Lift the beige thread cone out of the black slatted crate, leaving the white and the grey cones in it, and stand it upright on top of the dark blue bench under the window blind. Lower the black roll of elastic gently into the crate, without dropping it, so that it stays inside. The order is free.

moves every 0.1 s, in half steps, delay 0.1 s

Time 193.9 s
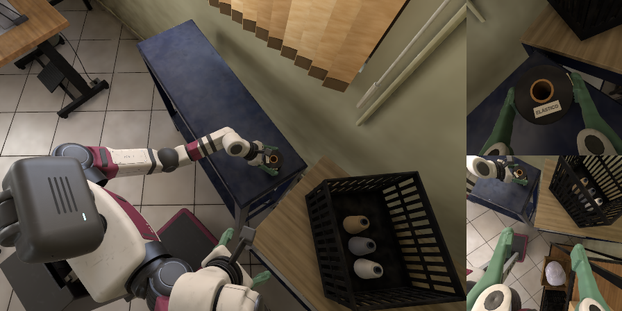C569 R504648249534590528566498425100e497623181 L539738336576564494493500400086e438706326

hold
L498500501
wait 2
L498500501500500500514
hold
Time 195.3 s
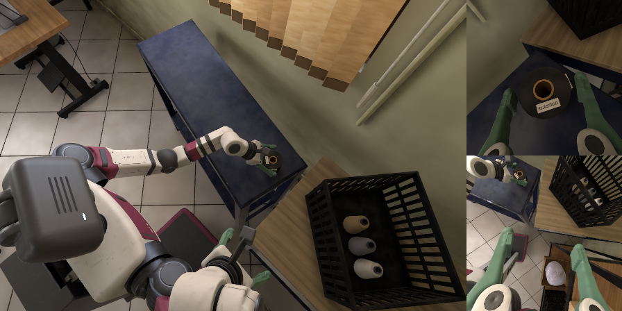C569 R504648249534590528566498425100e497623181 L536732336577564494493500400100e436708325

L457424514500498500500
L442430529500492500500
L431444544498486501500
L425460557498482501500
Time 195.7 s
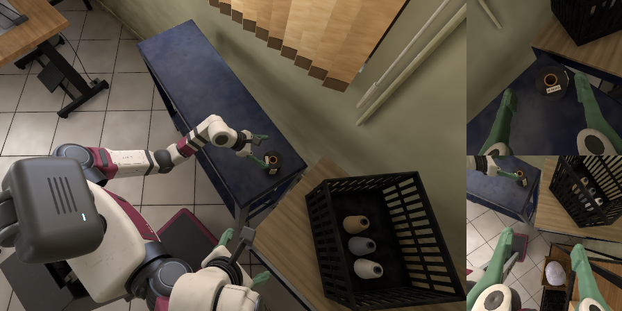C569 R504648249534590528566498425100e497623181 L524717342577564499499500400100e431712328

L421472565500480500500
L420482568501478502500
L421488569499476503500
L422488571498476501500
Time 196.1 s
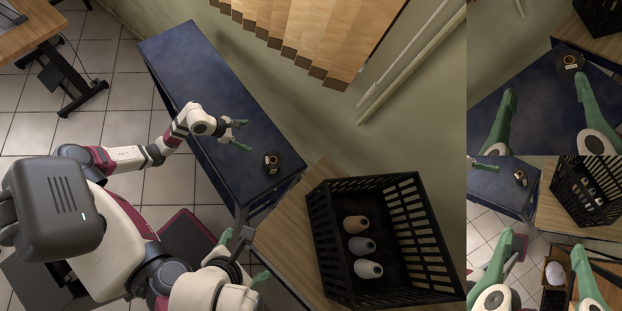C569 R504648249534590528566498425100e497623181 L506713356576564512515500401100e420715337

L422488571500476500500
L420490571500476500500
L420488571500476500500
L420488571501478502500
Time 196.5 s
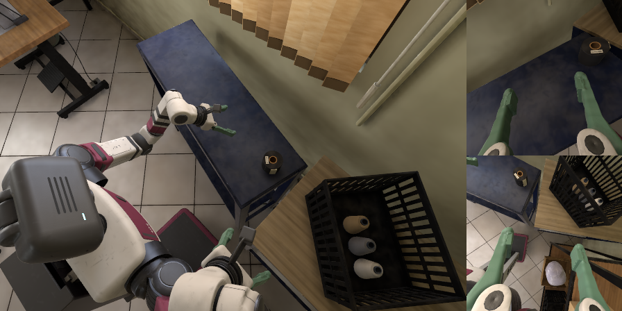C569 R504648249534590528566498425100e497623181 L488710372573564525533500405100e404715349

L420488571501478502500
L421488572500476500500
L421488572500476500500
L420490571500476500500
